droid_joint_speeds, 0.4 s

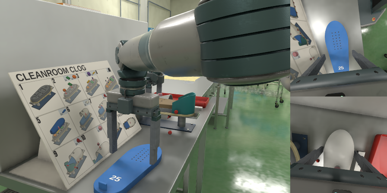R joints 78 29 -88 88 -101 86 -121, 659 -148 20, 1 0 -100, 0 -100 0, 128. L joints 76 68 -86 116 -99 84 -47, 507 401 48, 0 0 -100, -100 8 0, 113. Torso joints 727. Base. Camera 255 911 339, 38 -89 -23, -92 -40 1

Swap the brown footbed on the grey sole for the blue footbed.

[0.03, 0.01, 0.02, 0.03, 0.03, 0.04, 0.01, 0.00, 0.00, 0.00, 0.00, 0.00, 0.00, 0.00, 0.00, 0.12, 0.000, 0.000, 0.000, 0.000]
